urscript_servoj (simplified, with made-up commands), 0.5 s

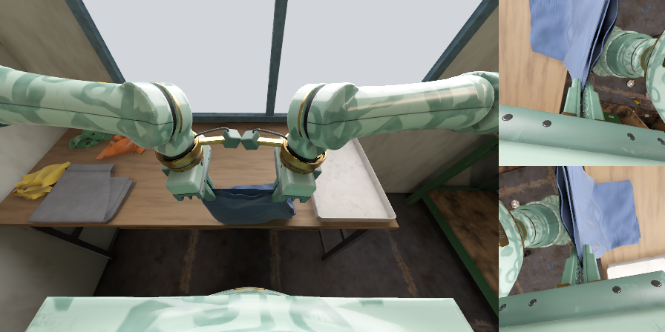R joints 95 32 -91 130 118 -95 36, 314 -58 1100, 0 18 -98, 100 0 0, 6. L joints 101 38 -97 132 117 -88 29, 318 87 1099, 0 -18 -98, -100 0 0, 6. Torso joints 423. Base. Head 0 52. Camera 115 0 1453, 62 0 -79, 0 -100 0
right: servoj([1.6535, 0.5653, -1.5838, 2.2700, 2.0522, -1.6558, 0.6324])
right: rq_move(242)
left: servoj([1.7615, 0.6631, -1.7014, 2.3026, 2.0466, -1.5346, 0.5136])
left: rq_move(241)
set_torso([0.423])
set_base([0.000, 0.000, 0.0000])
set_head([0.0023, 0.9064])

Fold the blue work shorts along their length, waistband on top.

right: servoj([1.5867, 0.5652, -1.6062, 2.2327, 1.9736, -1.6408, 0.5900])
right: rq_move(244)
left: servoj([1.6975, 0.6640, -1.7243, 2.2748, 1.9681, -1.5170, 0.4844])
